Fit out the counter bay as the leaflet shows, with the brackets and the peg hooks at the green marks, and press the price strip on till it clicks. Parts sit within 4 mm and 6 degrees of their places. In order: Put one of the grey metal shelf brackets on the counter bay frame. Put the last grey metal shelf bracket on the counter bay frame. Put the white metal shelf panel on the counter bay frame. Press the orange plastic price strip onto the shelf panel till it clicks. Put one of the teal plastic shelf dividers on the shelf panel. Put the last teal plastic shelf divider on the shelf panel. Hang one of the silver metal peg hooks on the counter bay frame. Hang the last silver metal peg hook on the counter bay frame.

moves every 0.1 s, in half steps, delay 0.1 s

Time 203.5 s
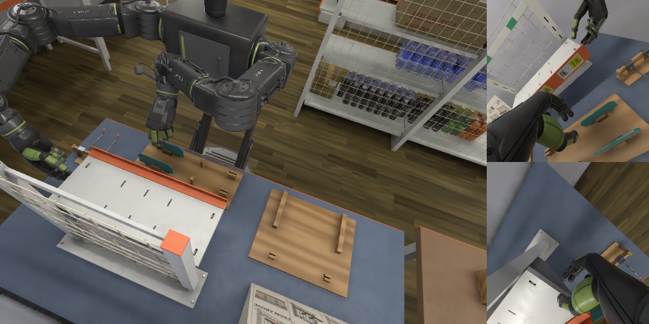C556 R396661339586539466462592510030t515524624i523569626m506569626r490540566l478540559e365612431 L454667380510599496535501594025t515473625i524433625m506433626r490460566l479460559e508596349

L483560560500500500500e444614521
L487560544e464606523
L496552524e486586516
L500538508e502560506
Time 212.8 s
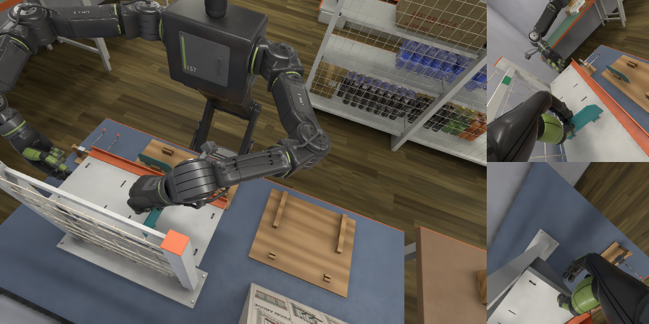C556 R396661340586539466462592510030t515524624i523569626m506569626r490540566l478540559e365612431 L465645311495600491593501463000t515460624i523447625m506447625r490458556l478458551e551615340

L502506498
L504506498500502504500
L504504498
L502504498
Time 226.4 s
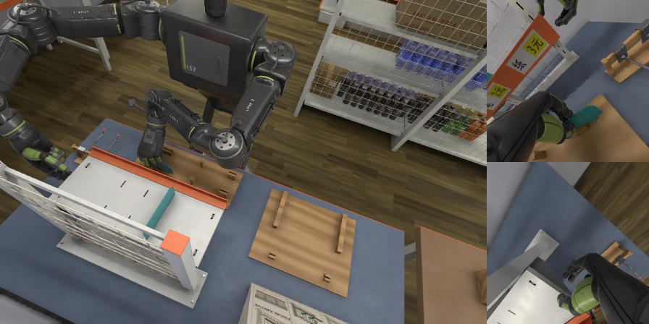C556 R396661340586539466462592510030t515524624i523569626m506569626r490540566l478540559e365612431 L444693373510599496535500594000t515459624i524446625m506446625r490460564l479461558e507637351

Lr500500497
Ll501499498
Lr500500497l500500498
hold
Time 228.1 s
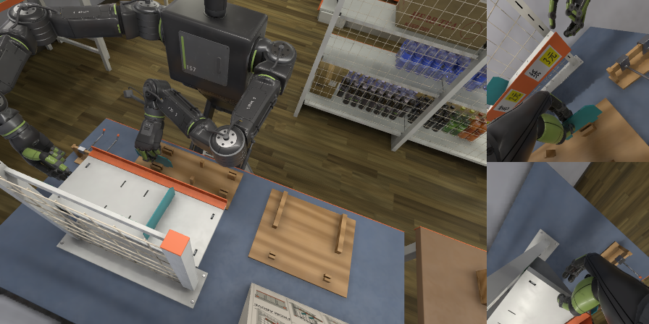C556 R396661340586539466462592510030t515524624i523569626m506569626r490540566l478540559e365612431 L444683373510599496535500594000t515459624i523446625m506446624r490457556l478459551e507633350

hold
hold
L502498502
hold
L502496500
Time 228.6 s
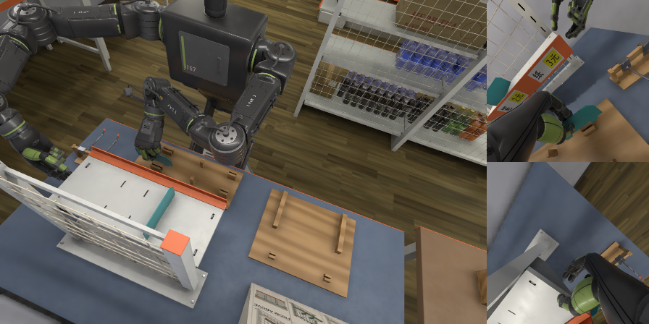C556 R396661340586539466462592510030t515524624i523569626m506569626r490540566l478540559e365612431 L444682373510599496535500594000t515459624i523446625m506446624r490457556l478459551e506630349

L504484500
L504466500e498470496
L504448502e494446496
L504432504e494440496
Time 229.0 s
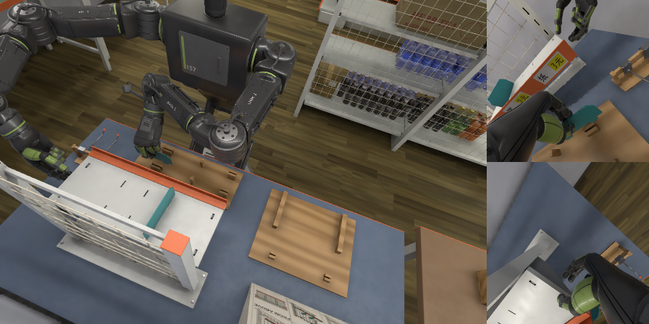C556 R396661339586539466462592510030t515524624i523569626m506569626r490540566l478540559e365612431 L444677373510599496535500594000t515459624i523446625m506446624r490457556l478459551e506627349

L504416506
L504404508e498392504
L502398506e504354512
L502400504e512366520
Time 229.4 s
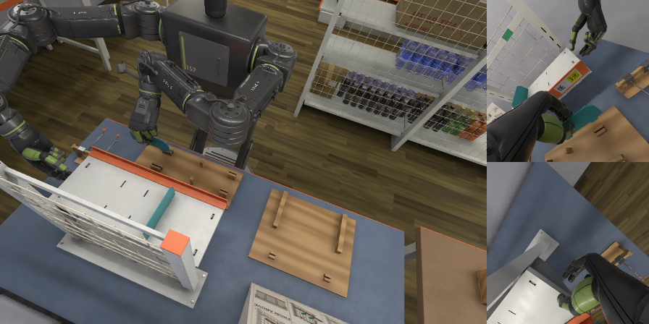C556 R396661339586539466462592510030t515524624i523569626m506569626r490540566l478540559e365612431 L445656374510599496535500594000t515459624i523446625m506446624r490457556l478459551e506601349

L502418492500510500500e530402514
L502440478500522502500e544442501
L502464470500530502500
L498480468498532502500
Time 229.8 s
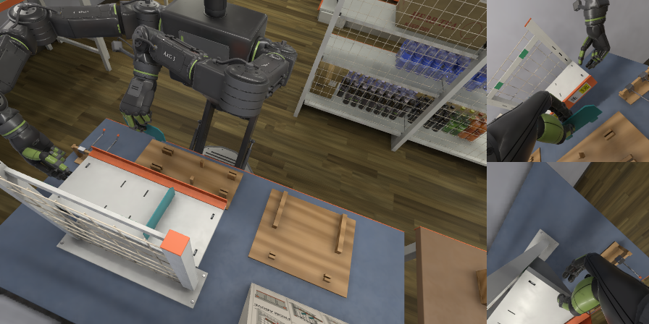C556 R396661340586539466462592510030t515524624i523569626m506569626r490540566l478540559e365612431 L444643371509599495548501588000t515459624i523446625m506446624r490457556l478459551e514587350

L496488470498534502500
L496490472498534502500
L498490474498532502500
L498488472498532504500
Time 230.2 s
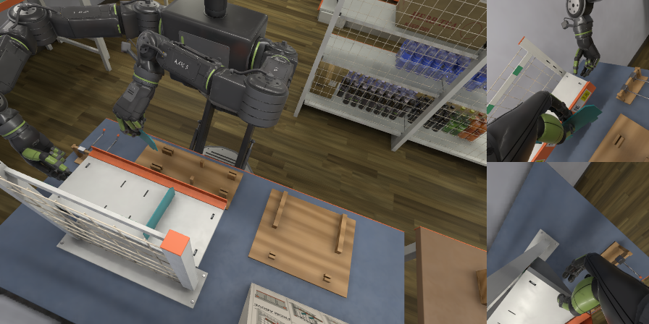C556 R396661339586539466462592510030t515524624i523569626m506569626r490540566l478540559e365612431 L443641364507599492566502575000t515459624i523446625m506446624r490457556l478459551e521589347

L498490470498532504500
L498490468498532502500
L498490470498532502500
L498490472500532504500e536512493
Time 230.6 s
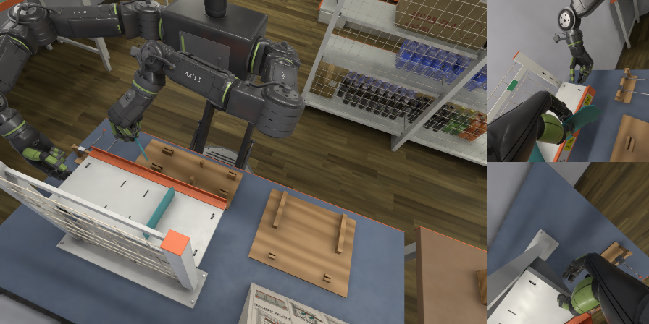C556 R396661339586539466462592510030t515524624i523569626m506569626r490540566l478540559e365612431 L442639358503599489582504556000t515459624i523446625m506446624r490457556l478459551e530592344

L496490472500534504500e534514493
L498490468498534502500
L498494468498532502500
L498498468500532502500
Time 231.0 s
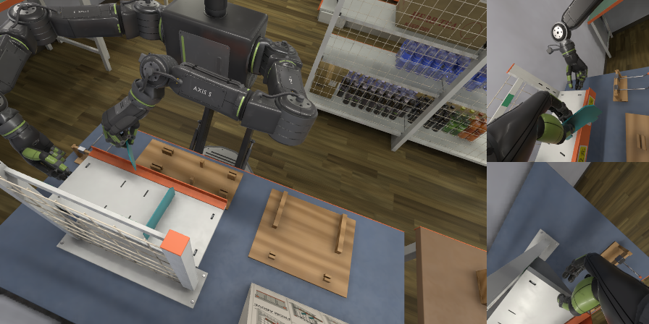C556 R396661340586539466462592510030t515524624i523569626m506569626r490540566l478540559e365612431 L440637350498599488595506531000t515459624i523446625m506446624r490457556l478459551e538597342

L495498466500532500500
L493500464500532500500
L493502464500534500500
L495502462500534502500
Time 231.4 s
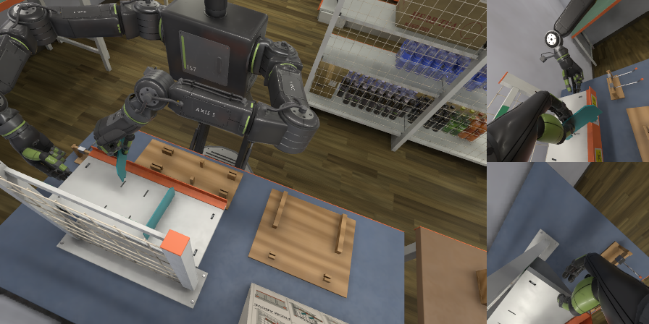C556 R396661340586539466462592510030t515524624i523569626m506569626r490540566l478540559e365612431 L438638342495599490600505507000t515459624i523446625m506446624r490457556l478459551e540602340

L495502464500532502500
L497502466500532500500
L494502468498534500500
L492502468498534502500
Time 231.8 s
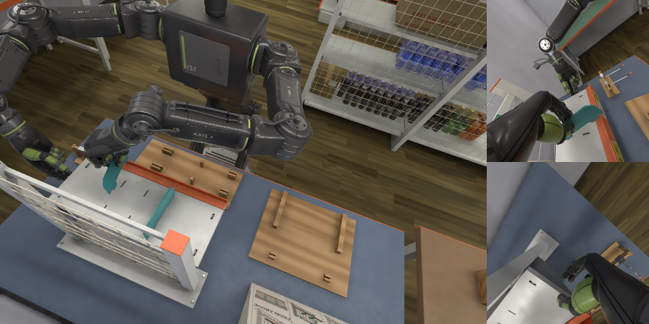C556 R396661339586539466462592510030t515524624i523569626m506569626r490540566l478540559e365612431 L437639335493599491599506485000t515459624i523446625m506446624r490457556l478459551e538607340

L491510464500530500500
L491522458500524500500
L493528464498514500500
L498528474498506500500t501483493i499511495m500508496
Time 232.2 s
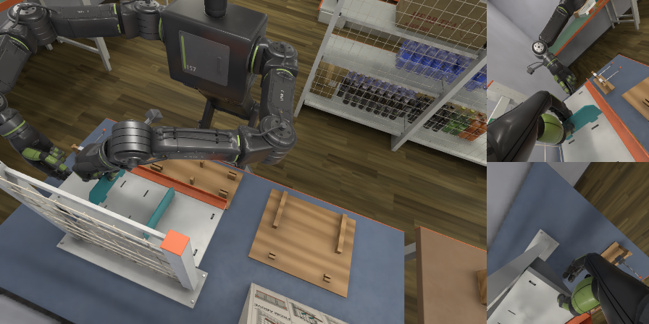C556 R396661339586539466462592510030t515524624i523569626m506569626r490540566l478540559e365612431 L434643325491599493593506465000t515459624i523446625m506446624r490457556l478459551e529613340

L502518486
hold
Lt501482493i497509497
hold
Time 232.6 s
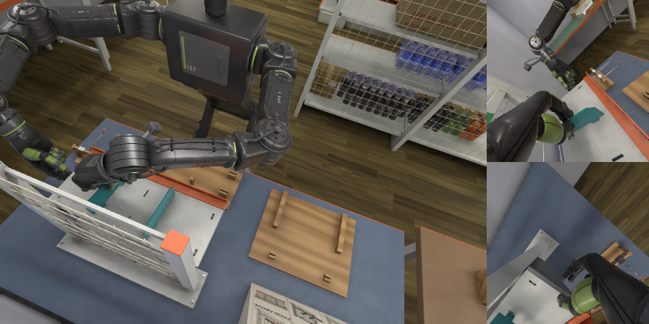C556 R396661340586539466462592510030t515524624i523569626m506569626r490540566l478540559e365612431 L433646323491599493593506464000t515460624i525448625m506446625r490457556l478459551e528614340

hold
hold
L502498502500498502500
L502498502498496502500
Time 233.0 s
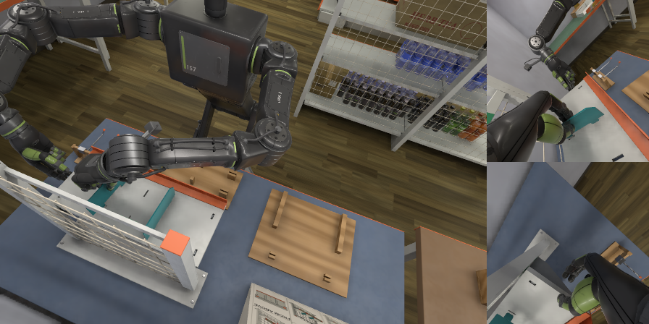C556 R396661339586539466462592510030t515524624i523569626m506569626r490540566l478540559e365612431 L433646323490599492593506465000t514460624i523448625m506446625r490457556l478459551e529614340

L504498502498496502500e506496500
L504498502498496504500e506498498
L504500502498496504500e506502498
Le502500500
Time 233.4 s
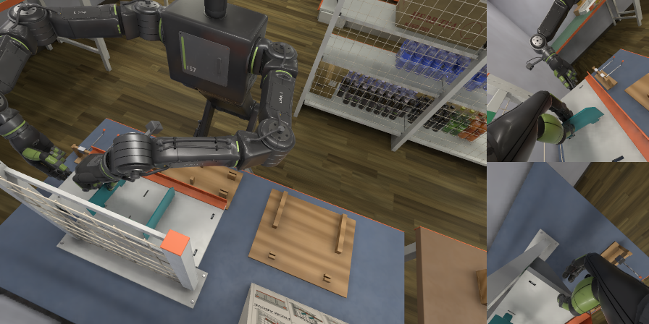C556 R396661340586539466462592510030t515524624i523569626m506569626r490540566l478540559e365611431 L433646323489599490594508467000t514460624i523448625m506446625r490457556l478459551e531614340

L504500502500498502500
L504500502500498502500
Lt503482493i498509496
hold
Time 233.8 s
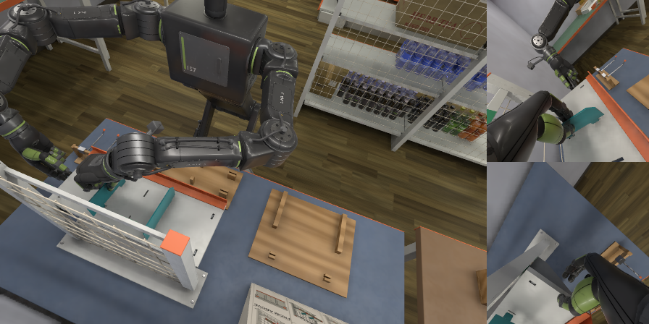C556 R396661340586539466462592510030t515524624i523569626m506569626r490540566l478540559e365612431 L433646323488599490595508469000t514460624i523448625m506446625r490457556l478459551e532614340

hold
L502496502500498500500
hold
L502498502500498498500
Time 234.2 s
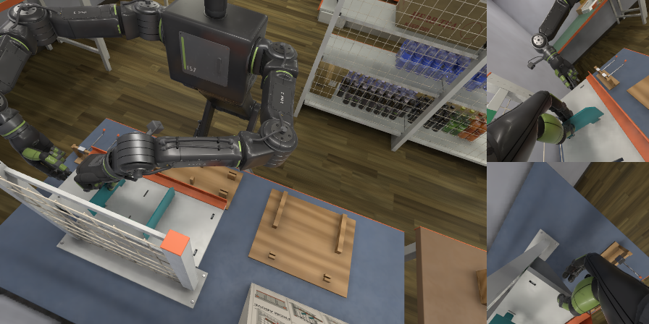C556 R396661339586539466462592510030t515524624i523569626m506569626r490540566l478540559e365612431 L433646323488599490595508469000t515460624i524448625m506446625r490457556l478459551e532614340

L502500502502496498500
hold
L502498502502498500500
hold
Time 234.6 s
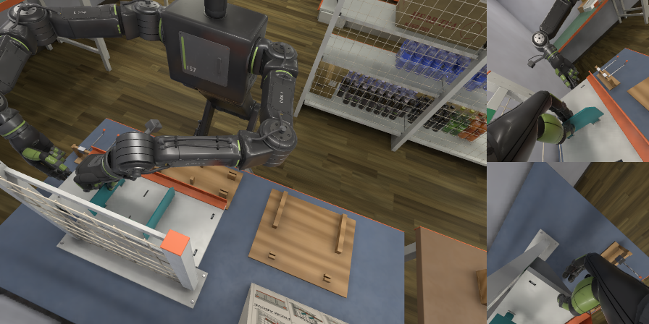C556 R396661340586539466462592510030t515524624i523569626m506569626r490540566l478540559e365612431 L433647324489599491595508471000t515460624i524448625m506446625r490457556l478459551e531614340

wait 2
L502498500
hold
L504500502
L504502502
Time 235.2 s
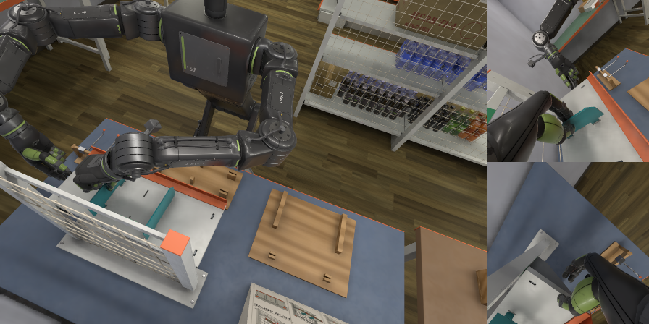C556 R396661340586539466462592510030t515524624i523569626m506569626r490540566l478540559e365612431 L433647323489599491596508472000t515460624i524448625m506446625r490457556l478459551e531614340

L504502500
hold
L502500502
L502502502
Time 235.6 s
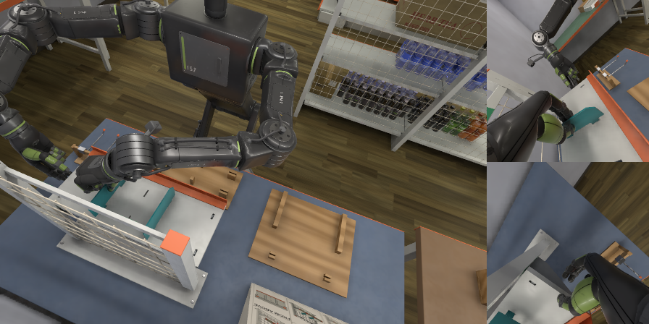C556 R396661339586539466462592510030t515524624i523569626m506569626r490540566l478540559e365612431 L433647323489599491596508472000t515460624i524448625m506446625r490457556l478459551e531614340

L504504502
L504504500
L504502500
L504502502
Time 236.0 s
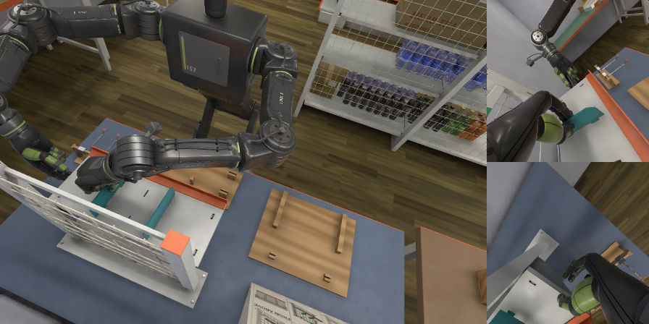C556 R396661340586539466462592510030t515524624i523569626m506569626r490540566l478540559e365612431 L433649323489599491596508472000t515460624i524448625m506446625r490457556l478459551e531615340

L504502504
L502502502
L502502500
L502504500
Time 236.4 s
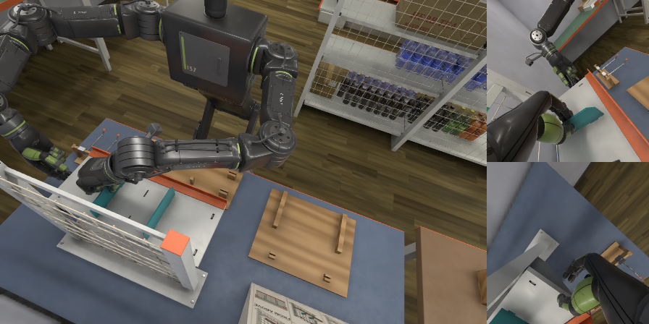C556 R396661340586539466462592510030t515524624i523569626m506569626r490540566l478540559e365612431 L433650323489599491596508472000t515460624i524448625m506446625r490457556l478459551e532616340

L502504500
hold
L502498502
hold
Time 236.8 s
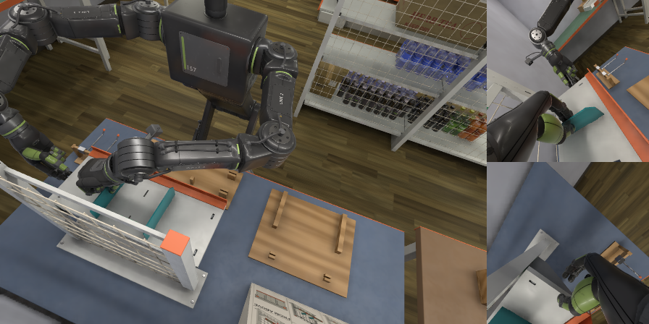C556 R396661340586539466462592510030t515524624i523569626m506569626r490540566l478540559e365612431 L433650323489599491596508472000t515460624i524448625m506446625r490457556l478459551e531616340

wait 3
Lt504482493
Lt503485495i498508497m499507497
L504498502t501494498i499503499m500503499
Lt500501500i500499500m500499500
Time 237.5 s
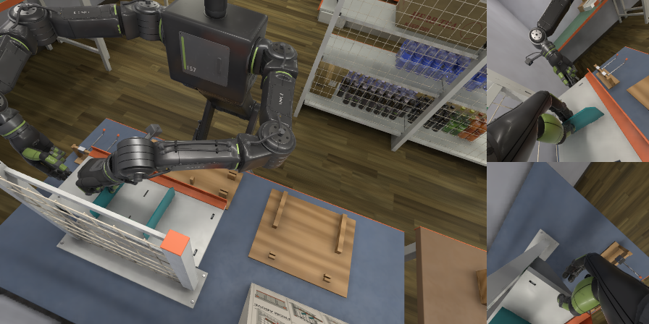C556 R396661340586539466462592510030t515524624i523569626m506569626r490540566l478540559e365612431 L433650323489599491596508472000t515460624i524448625m506446625r490457556l478459551e531616340

Lt500503500i500497500m500497500
Lt500504500i500495500m500495500
Lt500510500i501487501m500490500r500501502l501502502
Li500490500m500492500r500502506l500502505
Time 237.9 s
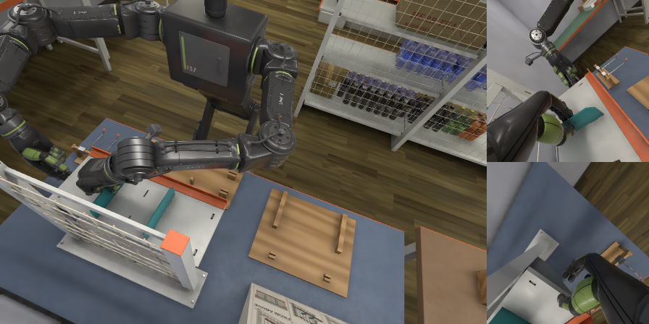C556 R396661339586539466462592510030t515524624i523569626m506569626r490540566l478540559e365612431 L433650323489599491596508472006t515464624i524443625m506442625r490457556l478459551e531616340

Lt500506500i500494500r500502504l500502505
Lr500503504
Lr500502503
Lr500501503l501500502
